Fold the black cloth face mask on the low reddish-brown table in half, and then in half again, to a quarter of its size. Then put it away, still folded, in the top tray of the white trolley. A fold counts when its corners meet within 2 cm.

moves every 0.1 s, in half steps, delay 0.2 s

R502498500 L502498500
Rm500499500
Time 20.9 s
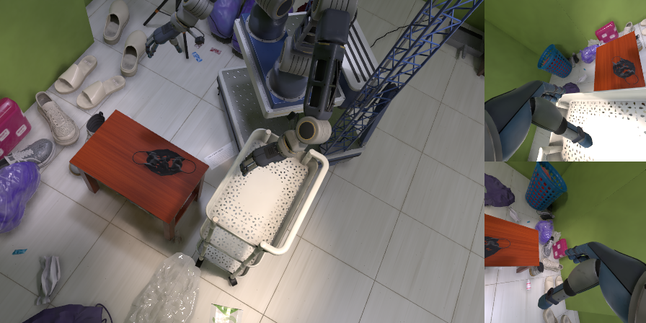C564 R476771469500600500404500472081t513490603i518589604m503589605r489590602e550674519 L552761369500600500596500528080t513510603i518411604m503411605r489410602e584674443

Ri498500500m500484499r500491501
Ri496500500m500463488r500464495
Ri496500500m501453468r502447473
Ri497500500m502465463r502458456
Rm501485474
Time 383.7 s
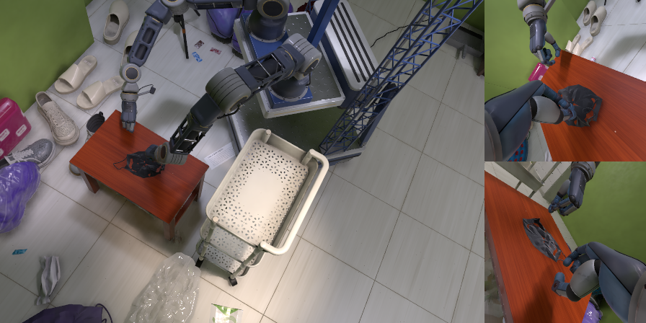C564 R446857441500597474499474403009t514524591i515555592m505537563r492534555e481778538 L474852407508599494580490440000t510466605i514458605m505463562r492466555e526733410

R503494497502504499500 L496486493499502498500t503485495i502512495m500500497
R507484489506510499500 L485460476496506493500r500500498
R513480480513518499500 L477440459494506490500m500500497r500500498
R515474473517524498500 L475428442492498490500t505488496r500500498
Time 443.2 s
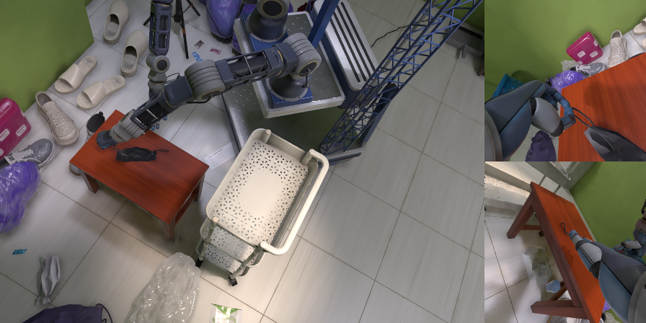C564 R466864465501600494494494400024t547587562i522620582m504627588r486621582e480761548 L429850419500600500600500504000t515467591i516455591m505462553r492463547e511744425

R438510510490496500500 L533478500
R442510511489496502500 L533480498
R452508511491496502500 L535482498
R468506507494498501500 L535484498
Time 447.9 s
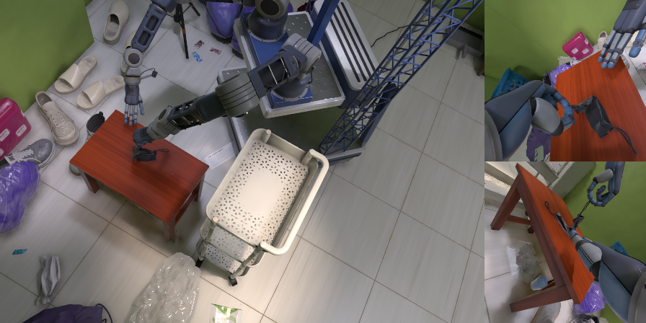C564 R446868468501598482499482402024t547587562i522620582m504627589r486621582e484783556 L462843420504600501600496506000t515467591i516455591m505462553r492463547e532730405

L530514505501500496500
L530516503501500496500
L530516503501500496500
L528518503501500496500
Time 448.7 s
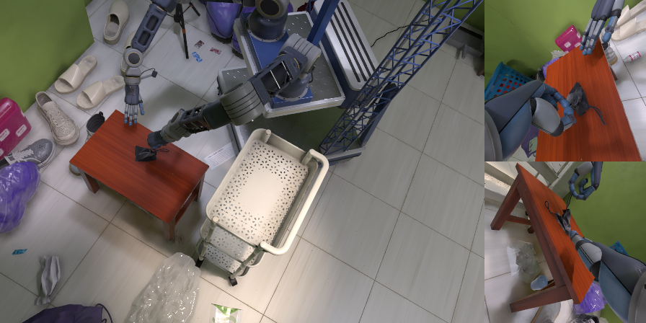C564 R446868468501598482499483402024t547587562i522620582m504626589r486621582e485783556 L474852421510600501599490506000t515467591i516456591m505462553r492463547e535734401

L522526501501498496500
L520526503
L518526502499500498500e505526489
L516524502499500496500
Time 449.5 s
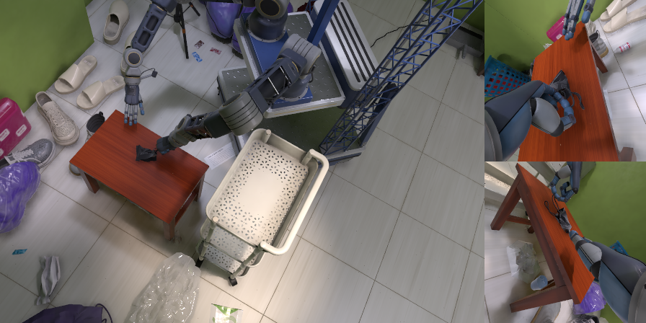C564 R446868468501598482499483402024t547587562i522620582m504626589r486621582e484783556 L482863422515599501599485506000t515467591i516456591m505462553r492463547e536743398

L510520502500500498500
L508518500
L504512499499500498500
hold
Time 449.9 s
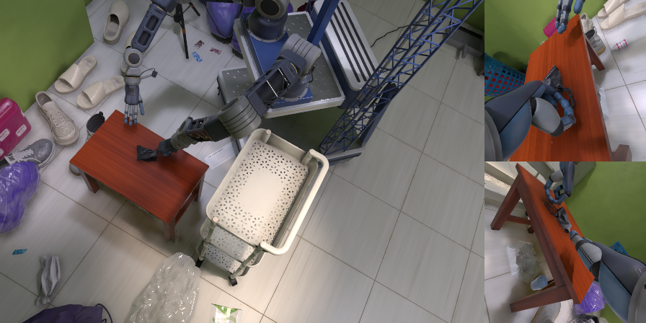C564 R446868468501598482499483402024t547587562i522620582m504626589r486621582e484783556 L484868422516599502598484506000t515467591i516456591m505462553r492463547e535747397

L502500500
hold
hold
hold
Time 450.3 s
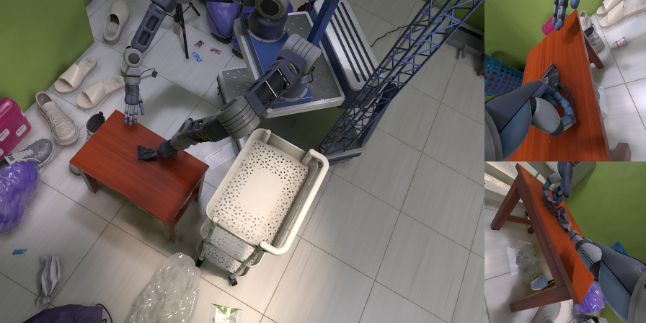C564 R446868468501598482499483402024t547587562i522620582m504627589r486621582e484783556 L484869422517599501598483506000t515467591i516456591m505462553r492463547e535748398

R506498485498498500500
R511496470494496499500
R517494457492496498500
R521494447490494498500
R522496444488494497500
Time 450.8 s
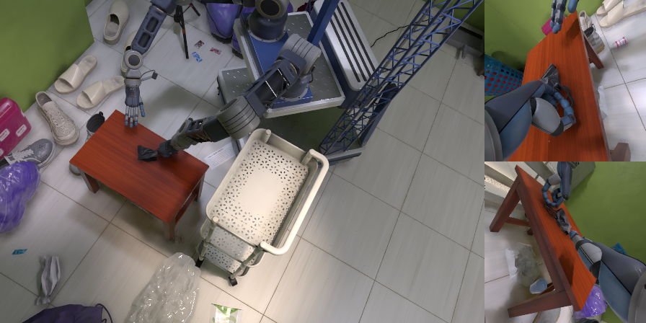C564 R447868464502598480500480402024t547587562i522620582m504627589r486621582e484785553 L484869422517599501598483506000t515467591i516456591m505462553r492463547e535748398

R522496444488496497500
R522496444490496498500
R520498443492496498500
R516502442494496499500
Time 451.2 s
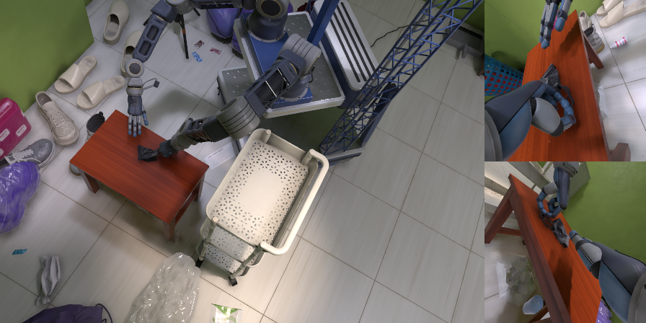C564 R452867451505596472503472404024t547587562i522620582m504627589r486621582e485790547 L484869422517599501598483506000t515467591i516456591m505462553r492463547e535748398

R514506442498498500500
R512510441
R512512443
R509514461
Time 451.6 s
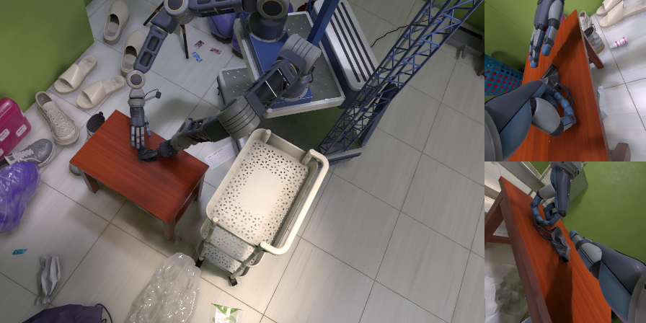C564 R455868438507595470505469405024t547587562i522620582m504627588r486621582e485793536 L484869422517599501598483506000t515467591i516456591m505462553r492463547e535748398

R505514481
R502516492
R500516498
R500514500
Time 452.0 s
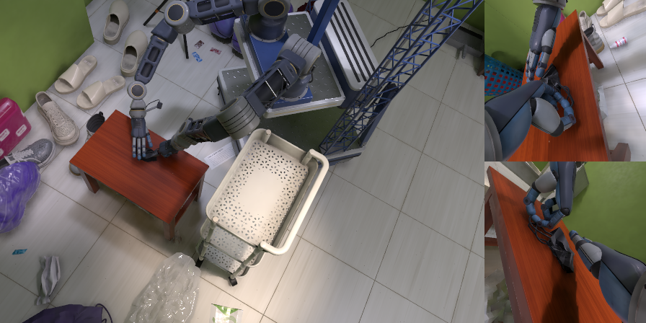C564 R457872431507595470505469405024t547587562i522620582m504627588r486621582e487797529 L484869422517599501598483506000t515467591i516456591m505462553r492463547e535748398

R502514500
R502514500
R500512500m500502497
R500510500e502502490
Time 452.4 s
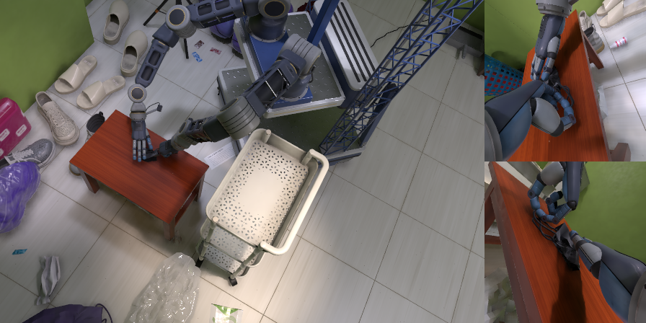C564 R457876430507595470505469405024t547587562i522620582m504627588r486621582e488799528 L484869422517599501598483506000t515467591i516456591m505462553r492463547e535748398

R500508500e500498490
hold
hold
hold
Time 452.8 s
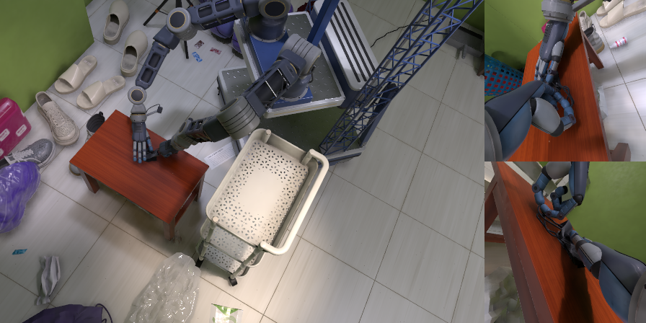C564 R456878430507595470505469405024t547587562i522620582m504627589r486621582e488800526 L484869422517599501598483506000t515467591i516456591m505462553r492463547e535748398

hold
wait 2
Le487490511
Le471482526
Le471482528
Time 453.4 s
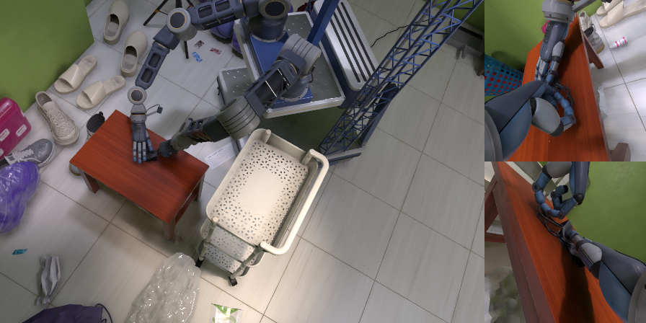C564 R456878430506595470505469405024t547587562i522620582m504627589r486621582e488800526 L484869422517599501598483506000t515467591i516456591m505462553r492463547e534747399

Le475484525
R501498502 Le475486525
hold
hold
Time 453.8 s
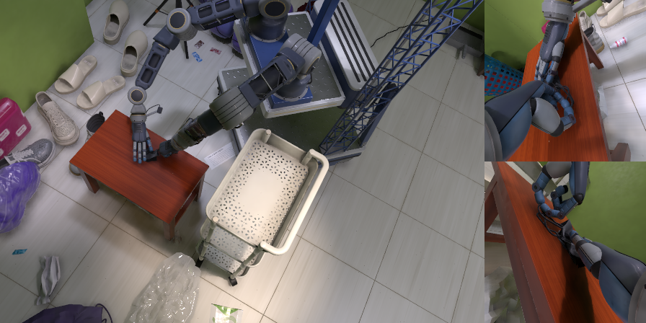C564 R457878430507595470505469405024t547587562i522620582m504627589r486621582e488800526 L484869422517599501598483506000t515467591i516456591m505462553r492463547e528743404

hold
hold
L501500502499500504500
L501502502501500506500
L504504501500500508500
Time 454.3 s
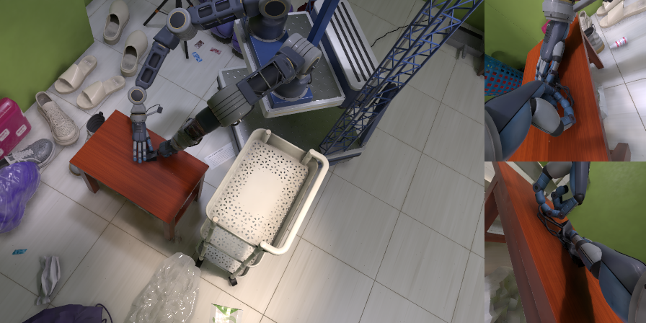C564 R457878431507595470505469405024t547587562i522620582m504627589r486621582e489800526 L484869422517599501598483506000t515467591i516456591m505462553r492463547e528743404

L506504501500500510500
L506506501500500510500
L504504501500500510500
L503504503500500508500
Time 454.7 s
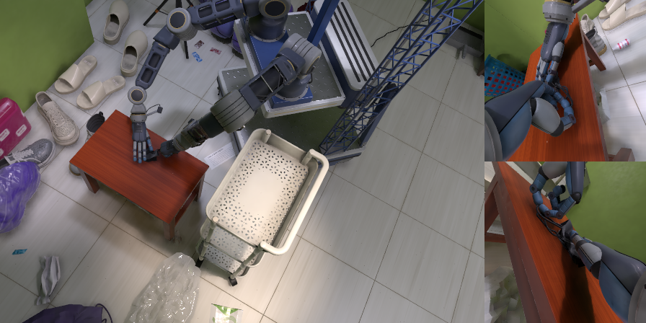C564 R457878431507595470505469405024t547587562i522620582m504627588r486621582e488800526 L485870423510599501599490506000t515467591i516456591m505462553r492463547e532747400

L503502503499500506500
hold
hold
hold
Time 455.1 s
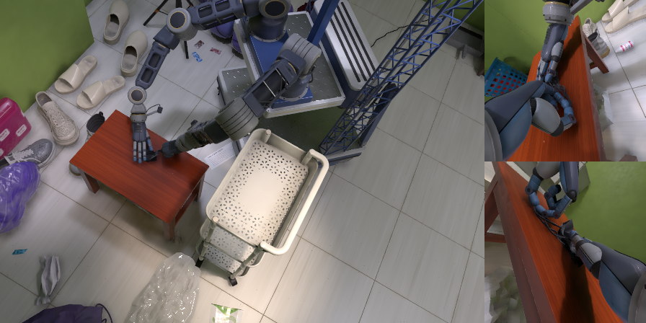C564 R457878431507595470505469405024t547587562i522620582m504627588r486621582e488800526 L485871423505600500600495506000t515467591i516455591m505462553r492463547e534750398

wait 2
R500492500
R502488500
R501484502
R501482502500502500500
R501480502
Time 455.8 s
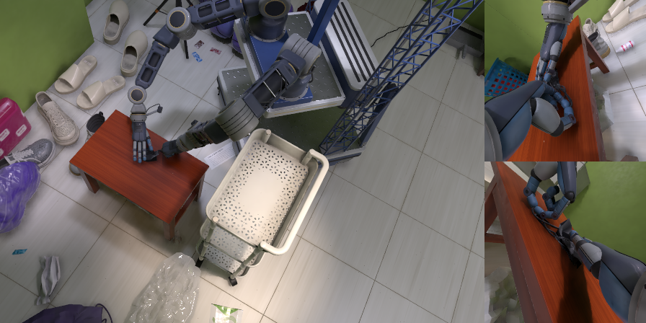C564 R457877431507595470505469405024t547587562i522620582m504627588r486621582e488798527 L485871423505600500600495506000t515467591i516455591m505462553r492463547e534750398

R503480503
R509478504
R515480508
R518484511
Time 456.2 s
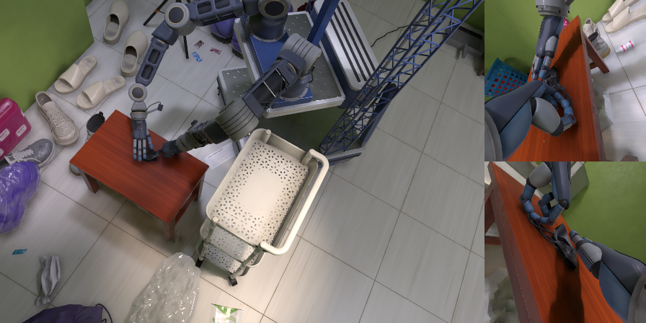C564 R457873431506595470504469405024t547587562i522620582m504627588r486621582e486794530 L485871423505600500600495506000t515467591i516456591m505462553r492463547e534750398

R520484511
R519488509
R513492507
R509496504
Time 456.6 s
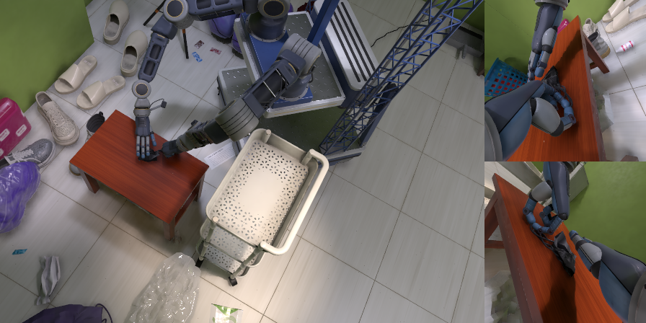C564 R461869433506595470504469405024t547587562i522620582m504627588r486621582e484791535 L485871423505600500600495506000t515467591i516455591m505462553r492463547e534750398

hold
hold
hold
R502502500m500502497
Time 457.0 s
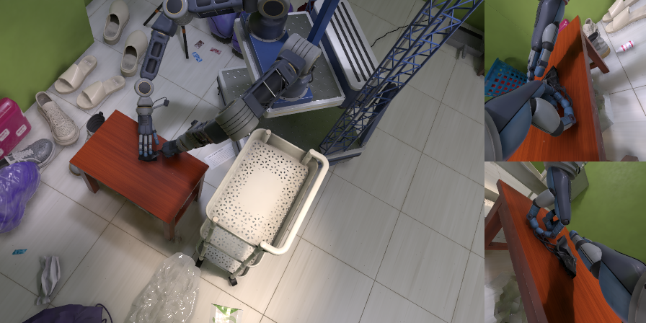C564 R463869434506595470504469405024t547587562i522620582m504627588r486621582e484790536 L485871423505600500600495506000t515467591i516456591m505462553r492463547e534750398

R502506500
R502510500
R502514500
R502514500m500502497
R504514501498500500500
